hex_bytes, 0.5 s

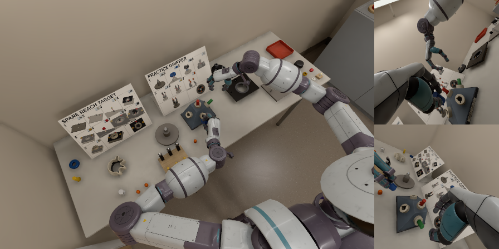R 153 935 702, -6 100 6, -98 -7 17, 45, tips 22 25 153, 33 90 154, 9 91 154. L 77 972 492, -34 71 61, -19 59 -79, 9, tips 22 -43 153, 34 -72 154, 8 -72 154. Base. Camera 1142, -3 90 44, 100 3 0

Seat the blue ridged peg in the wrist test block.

8008008008008008009F4800800800800800800800800800A51734AB38A67908ACFFF8007B27E17FB8237F180581E7F1800800800
